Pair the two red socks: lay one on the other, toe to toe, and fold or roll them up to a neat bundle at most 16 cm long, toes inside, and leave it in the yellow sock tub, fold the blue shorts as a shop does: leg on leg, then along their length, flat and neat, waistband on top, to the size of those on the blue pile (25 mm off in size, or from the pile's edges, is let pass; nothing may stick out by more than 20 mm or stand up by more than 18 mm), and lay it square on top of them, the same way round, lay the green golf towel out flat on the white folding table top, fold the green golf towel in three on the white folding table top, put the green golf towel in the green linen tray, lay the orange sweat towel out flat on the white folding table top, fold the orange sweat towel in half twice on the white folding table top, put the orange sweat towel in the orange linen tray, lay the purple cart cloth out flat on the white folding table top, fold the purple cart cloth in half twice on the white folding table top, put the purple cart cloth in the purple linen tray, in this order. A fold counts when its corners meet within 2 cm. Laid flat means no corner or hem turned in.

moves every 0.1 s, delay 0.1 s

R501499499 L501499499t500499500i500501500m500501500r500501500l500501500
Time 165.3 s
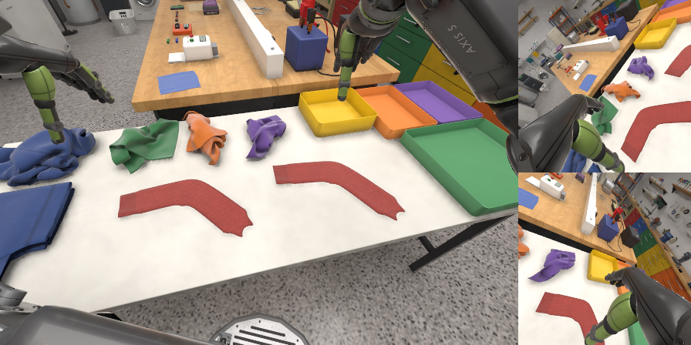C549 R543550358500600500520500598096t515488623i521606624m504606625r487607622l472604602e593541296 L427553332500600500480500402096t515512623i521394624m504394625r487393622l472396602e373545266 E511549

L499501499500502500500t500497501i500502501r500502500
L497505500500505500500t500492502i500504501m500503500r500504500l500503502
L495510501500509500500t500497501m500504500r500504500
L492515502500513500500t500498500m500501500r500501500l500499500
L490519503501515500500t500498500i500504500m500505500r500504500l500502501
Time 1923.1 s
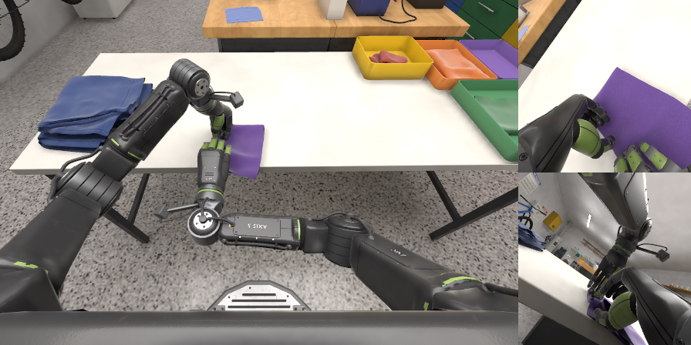C555 R471617348500560580500420560029t515526624i521569626m504570625r488570621l472571609e548610287 L474619367490596474464472411025t515473624i521434625m504433625r487432622l473431609e423587302 E500555

L501499501
L501499502i500497500
L501500502
Rt499488502 L501500502
Li499497501
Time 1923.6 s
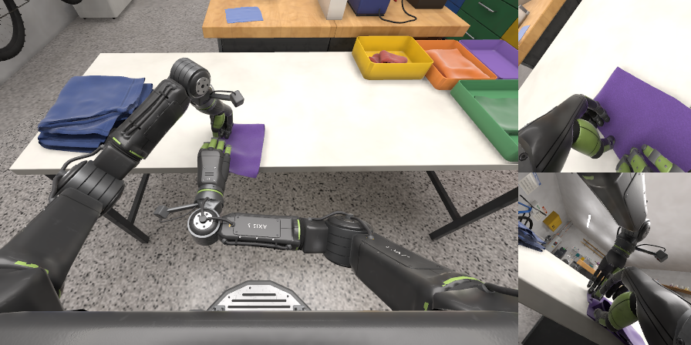C555 R471617348500560580500420560029t515525624i521569626m504570625r488570621l472571609e548610287 L474619368490596474464472411025t515473624i522433625m504433625r487432622l473431609e424586303 E500555

Rt499487502
R501503499499500500500t499487501 L501500500
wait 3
Rt499486501 L500499500i500496501
Rt499486500 L500499501
L501500502
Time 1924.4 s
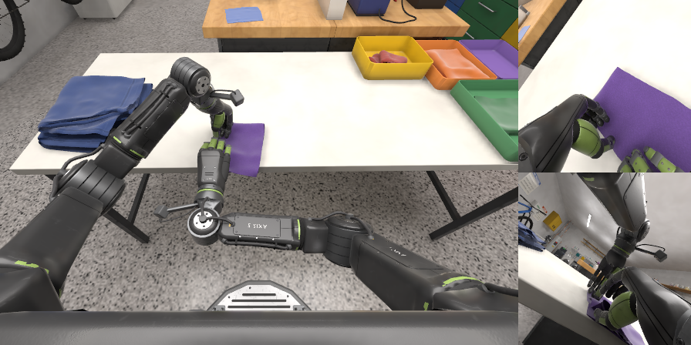C555 R471617348500560580501420560029t515525625i521569626m504570625r488570621l472571609e548610287 L474619368490596474464472411026t515473624i521433625m504433625r487432622l473431609e424586303 E500555

Rt499485500 L501500502
Li501496501
L500500501
L500499502
L501499502
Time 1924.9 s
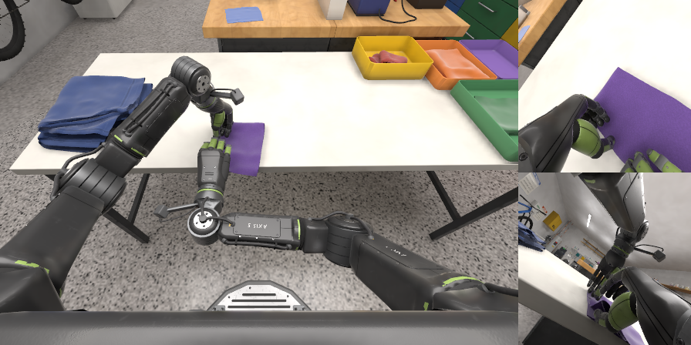C555 R471617348500560580501420560030t515525624i521569626m504570625r488570621l472571609e548610287 L474619370490596474464472411025t515473624i521433625m504433625r487432622l473431609e425586304 E500555

Rt499486502 L501500502i500496501
hold
L500500500
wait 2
Rt500485501
L500500501
hold
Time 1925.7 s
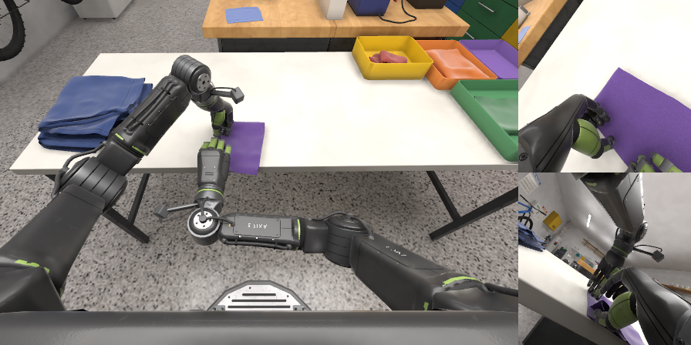C555 R471616348500560580501420560030t515525624i521569626m504570625r488570621l472571609e547610287 L474619371490596474464472411026t515473624i521433626m504433625r487432622l473431609e425585304 E500555

L501500501i499496500
L501500502
L500500502
L500500502i500496501
hold
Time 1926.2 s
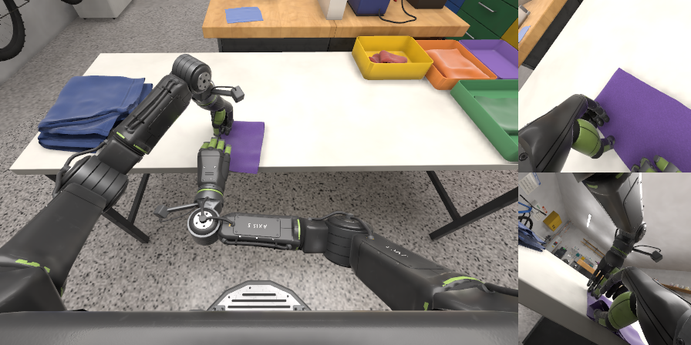C555 R471616348500560580501420560030t515525624i521569626m504570625r488570621l472571609e547610287 L474619372490596474464472411026t515473624i521433625m504433625r487432622l473431609e426585305 E500555

L501499501
L501499502
L500500502
L500500502
hold
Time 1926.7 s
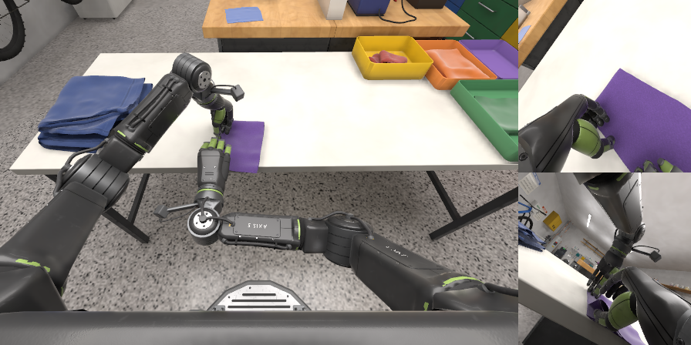C555 R471616348500560580501420560030t515525624i521569626m504570625r488570621l472571609e547610287 L474619373490596474464472411025t515473624i521433625m504433625r487432622l473431609e427584305 E500555

L501500501
hold
Li501495501
Rt499485501
R501499499500500500500
hold
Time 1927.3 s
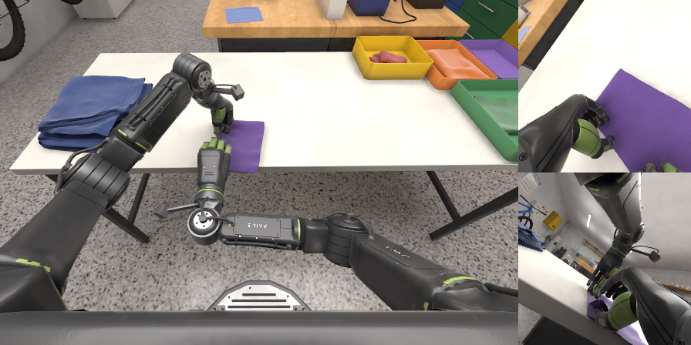C555 R471616348500560580501420560030t515525624i521569626m504570625r488570621l472571609e548610287 L474619373490596474464472411025t515473624i521433625m504433625r487432622l473431609e427584305 E500555

Re502496505
R501500497499499499500 Li500494501
R501499495t500488500e502495507
R501499493500500500500t500489500e500497504
R501500490501500500500t500491500
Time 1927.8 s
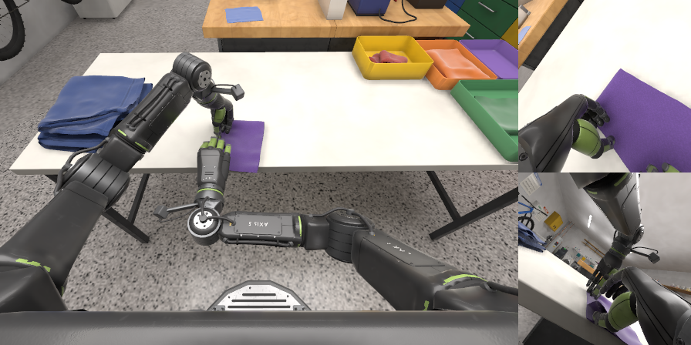C555 R471615348500560580500420560034t515520625i521569626m504570625r488570621l472571609e548608289 L474619373490596474464472411025t515473624i521433625m504433625r487432622l473431609e427584305 E500555

R501500489501500500500t499493500
R501501489501500500500t500497500i500498500m500499500r500495500l500496500
R501500490501500500500t500507499i500496499m500498499r500493500l500494500
R501498491502500500500t500505500i500499500m500499500r500497500l500497500
R501498491t500509499i500497499m500498499r500496500l500496500
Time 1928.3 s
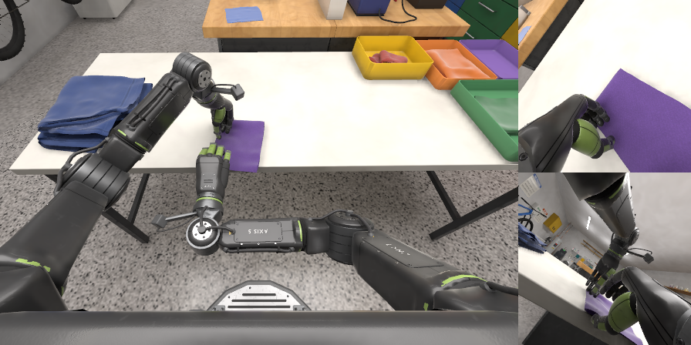C555 R471616343500559581500419559036t515517625i521567625m504569625r488566621l472568609e548609288 L474619373490596474464472411026t515473624i521432625m504433625r487432622l473431609e427584305 E500555

R501498490501500500500t500501500i500505500m500503500r500507500l500507500
R501498490502500500500
R501499491t500496500i500508500m500507500r500510500l500510500
R501499491501500500500t500496500i500505500m500505500
R501499491501500500500t500494500i500506500m500506500r500506500l500506500
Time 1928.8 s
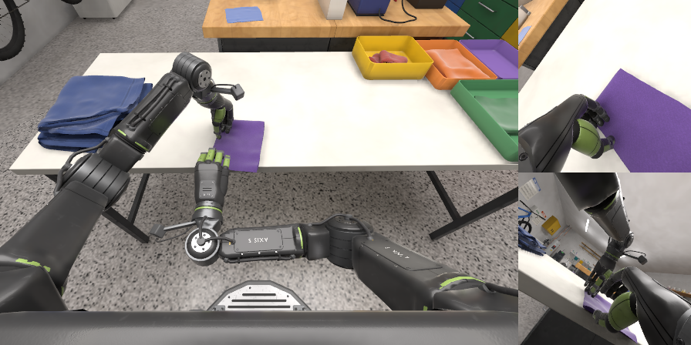C555 R471615338500556583500417556034t515522624i521571625m504571625r488572621l472574610e548610286 L474619373490596474464472411026t515473624i521432625m504433625r487432622l473431609e427584305 E500555

R500499492t500495500r500504500l501505500
R500498493501500500500t500495500i500505500m500504500r500505500l501505500
R500498494e499505492
R501499496e500506490
Re500504495 Li500496501
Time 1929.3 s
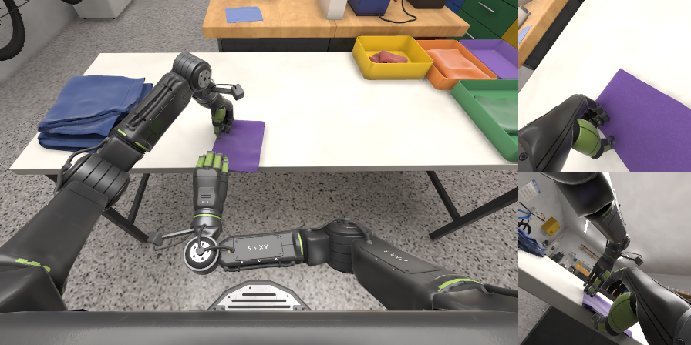C555 R471615334500555583499417555049t515515624i521579625m504579625r488579621l473582610e548612284 L474619373490596474464472411026t515473624i521432625m504433625r487432622l473431609e427584305 E500555

hold
hold
hold
hold
L501500501i500496501
L501500502500499500500
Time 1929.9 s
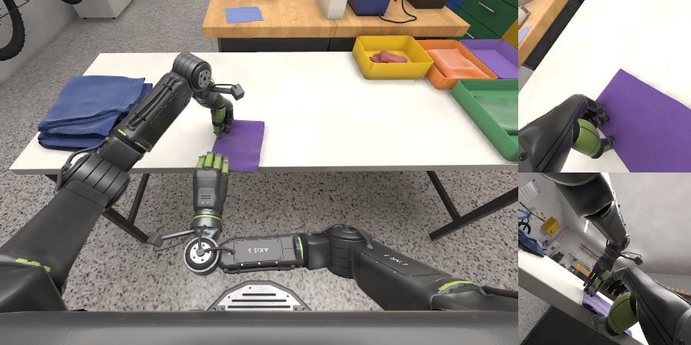C555 R471615334500555583499417555050t515515624i521579625m504579625r488580621l473582610e548613282 L474618374490596474464472411026t515473624i521432626m504433625r487432622l473431609e427584305 E500555

L501501503500498500500i500497501
L502501504500498501500
L502501505500498501500
L502501506500497500500
L501501506500497500500i500495501
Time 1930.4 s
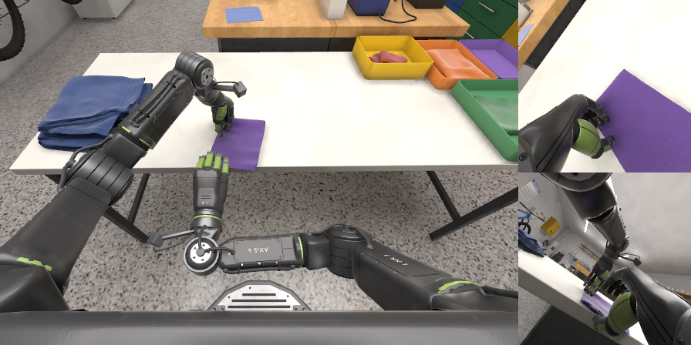C555 R471615334500555583499417555050t515515624i521579625m504579625r488580621l473582610e548613282 L475619376491596474467472410025t515473624i521434626m504433625r487432622l473431609e429583306 E500555

L501501505500498501500i500494501
L501501505500498501500
L502501505500498500500
L502502505500498500500i500493501
L501502503
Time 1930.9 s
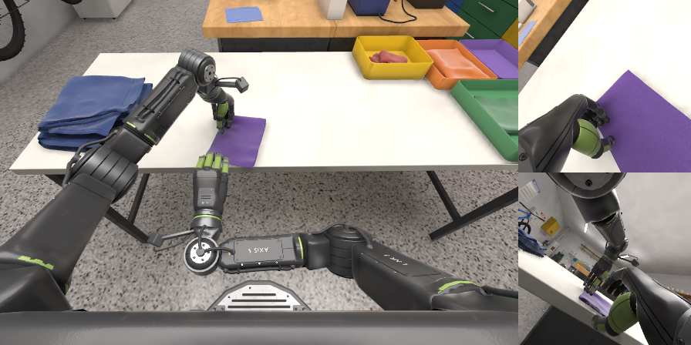C555 R471615334500555583499417555050t515515624i521579625m504579625r488580621l473582610e548613283 L475619380492596473470472409025t515473624i521434625m504433625r487432622l473431609e432581308 E500555

L501501501500499501500
L500501501i500492501
L500501500
Li501492501m501500500
Lm501500500
Li501492501
R502499498t500499500i500501500m500501500r500501500l500501500 L500500499
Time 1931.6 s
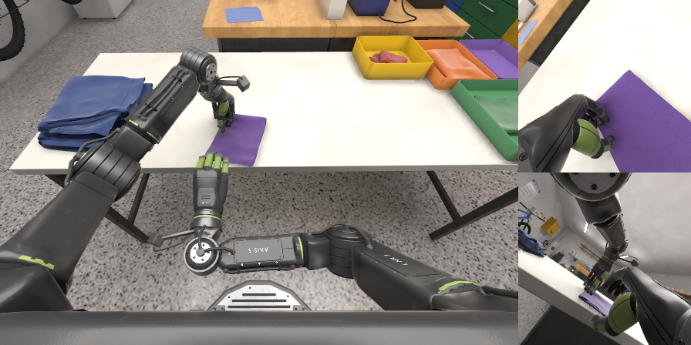C555 R471615334500555583499417555050t515515624i521579625m504579625r488580621l473582610e548613283 L475619381492596474471472408026t515473624i521433625m504433625r487432622l473431609e433581309 E500555

R504500496 L500499499
R506501494501501500500t500497500i500503500m500503500r500503500l500503500 L501496499
R509501492r500502500 L501493499i500495501
R510500491t500496500i500503500m500504500r500503500l500503500 L501491499i500498501
R511501491 L500490499i500503500
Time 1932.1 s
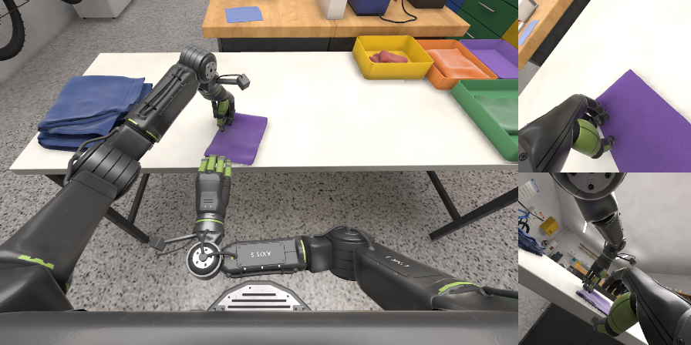C555 R473615332501555584500416555054t515512624i521582625m504581625r488582621l473585610e550614281 L475617380492596473472472408029t515473624i522426626m505433625r487432622l473431609e433580309 E500555

R512501491t500497500i500503500m500503500r500503500l500503500 L500490499500499500500t500501500i500505499m499499500r500499500l500499500
R513502492 L501491498501499499500i500505499
R514502493t500497500i500504500m500503500r500504500l500503499 L503491497502497499500t500505500i500500499m500496500r500496500l500495500
R514503494 L503491497504495499500t500504500
R514503494t500497500i500503500m500503500r500503500l500502499 L504491496505494499500t500508500i500493500m500493500r500492500l500492500
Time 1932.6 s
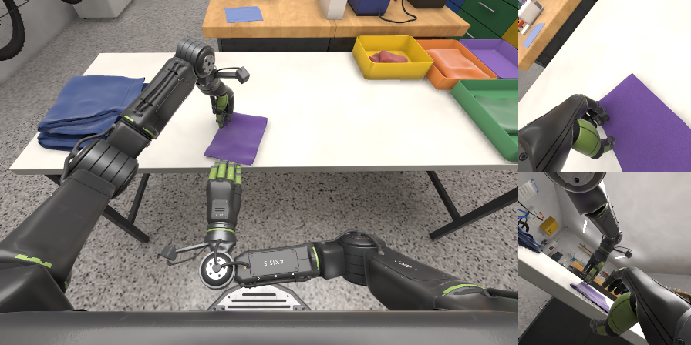C555 R480617328500555584500416555062t515509624i521585625m504585625r488586621l473589609e556615279 L476613380493596474474474407029t515475624i521431625m504431625r487431622l473429609e432579309 E500555

R514502494e514505490 L505493495506493499500r500494500
R514503495t500497500i500502500m500503500r500502500l499505498e514506488 L506494495507492499500t500509500i499491500m500491500r500491500l500492500
R513502496r500502500 L507496494507492499500
R512502496t500497500i500503500m500503500r500503500l499506498 L508498493507493499500t500510500i500491500m500490500r500491500l500491500
R511502496 L510499492507493499500t500507500
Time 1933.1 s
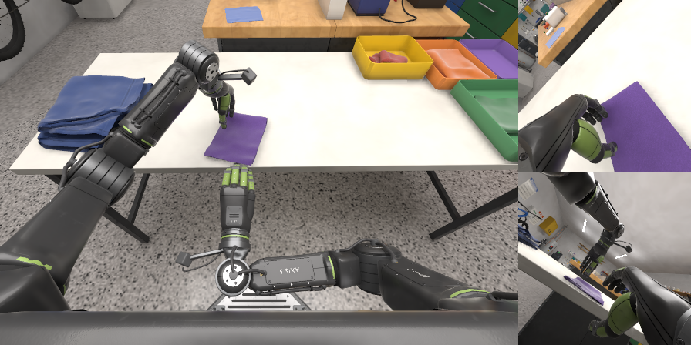C555 R487619325501555584500416555069t515505624i521589625m504589625r488589621l473588610e564618275 L478610379498599486486485402050t515485624i521421625m504421625r487420622l473418610e429583306 E500555

R510501497t500498500r500502500l499505498 L511501491507493499500t500509500i500491500m500491500r500491500l500495499
R508500498 L511502490506494500500l500496499
R506500498m500501500 L509502492505495500500t500506500i500494500m500495500r500494500l499495498
R504500498 L507501494504496500500m500497500
R503500499 L504501496
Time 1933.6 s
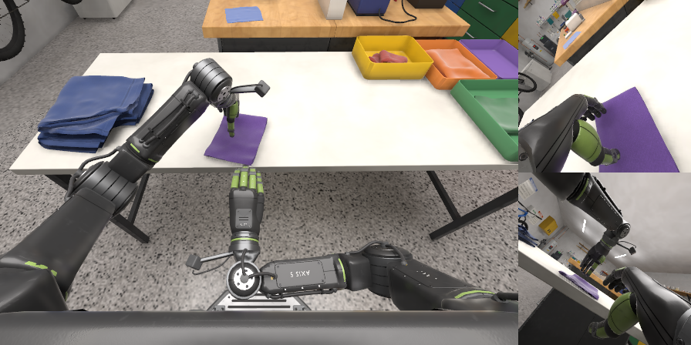C555 R491620324500555584500416555074t514503624i521591625m504591625r487592621l473590609e568618274 L483611375500600498498498400071t515496624i521410625m504410625r487409622l473408608e429588303 E500555

L502500498501499500500
hold
R500499499
hold
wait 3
R499499499
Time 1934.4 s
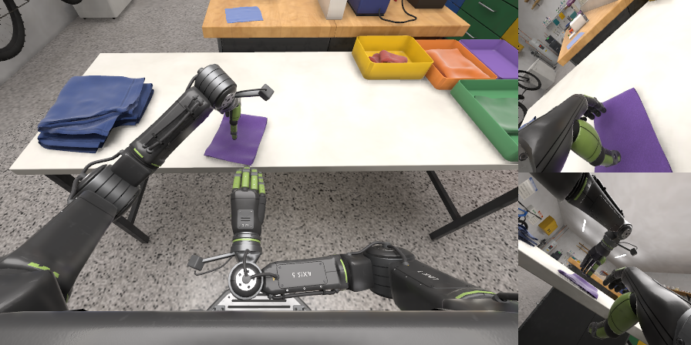C555 R492620324501555584500416555074t514502624i521591625m504592625r487592621l473590609e569618274 L485611374500600500501500400075t515498624i521408625m504408625r487408622l473410609e430590303 E500555

hold
hold
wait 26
L500501499500502500500
L500503499500503500500
L500506499500504500500
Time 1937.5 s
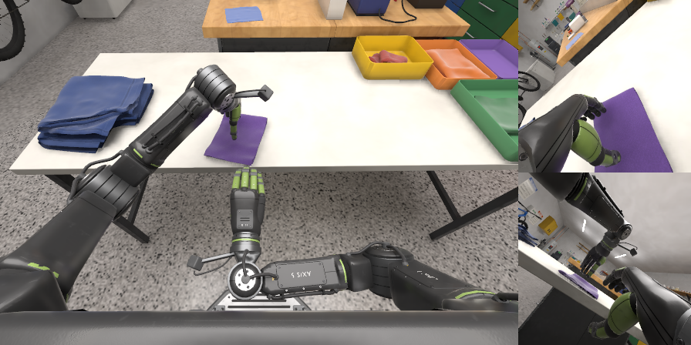C555 R492620324501555584500416555074t514502624i521591625m504592625r487592621l473590609e569618274 L485612374500600500499500400075t515498624i521408625m504408625r487408622l473410609e429590303 E500555

L501508498501505500500
L501509498501504500500
L501509499501504500500
L500508500500503500500
L500507499500502500500
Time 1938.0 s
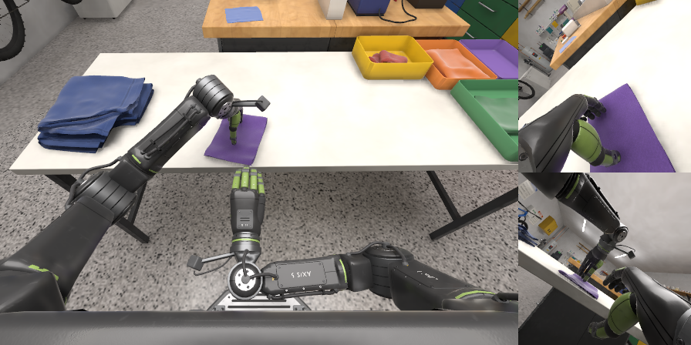C555 R492620324501555584500416555074t514502624i521591625m504592625r487592621l473590609e569618274 L485617374500600501491501400075t515498624i521408625m504408625r487408622l473410609e428592301 E500555

L501505499
L501502499
L501500499
hold
hold
hold
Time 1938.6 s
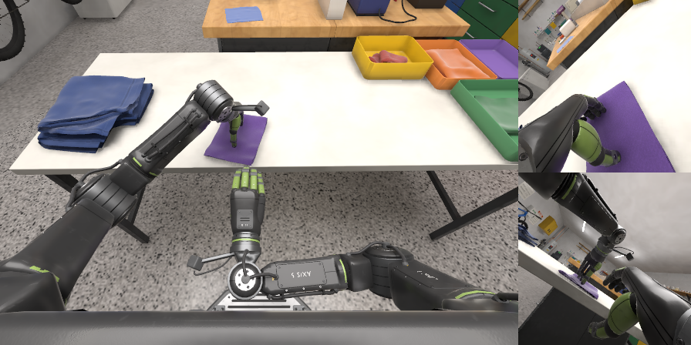C555 R492620324501555584500416555074t514502624i521591625m504592625r487592621l473590609e569618274 L485619374500600501490501401075t515498624i521408625m504408625r487408622l473410609e428593300 E500555

hold
L500500500
L500501500
L500501499
L500501499
L500501499
hold
L500501499
hold
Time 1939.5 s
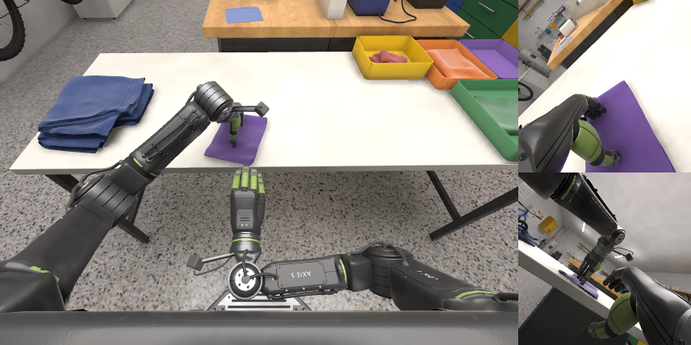C555 R492620324501555584500416555074t514502624i521591625m504592625r487592621l473590609e569618274 L485620374500600501490501401075t515498624i521408625m504408625r487408622l473410609e428593300 E500555

Lt501500500
Lm500500501
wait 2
L501501498
L501501496500498500500t500499501
L501501494500496500500
R501499499 L502501491500494501500
L503502490499494501500
L503502489499494500500t501499500i500502500r500505500l500501500
